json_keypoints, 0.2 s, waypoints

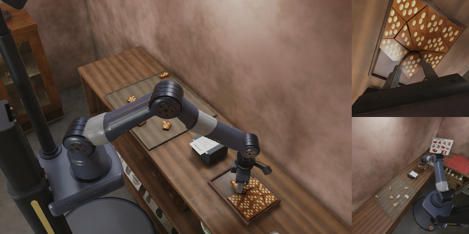R 546 -332 53, -1 -1 -100, -66 -75 1, 53. Base. Camera -34 -854 1130, 35 63 -69, 87 -49 0
{"arm": {"points": [547.2, -331.2, 172.9, 570.3, -304.9, 52.5, 522.5, -359.4, 53.3]}, "base": [0.0, 0.0, 0.000]}

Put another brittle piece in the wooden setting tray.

{"arm": {"points": [547.1, -331.8, 170.1, 568.7, -307.2, 49.7, 523.8, -358.4, 50.4]}, "base": [0.0, 0.1, 0.000]}
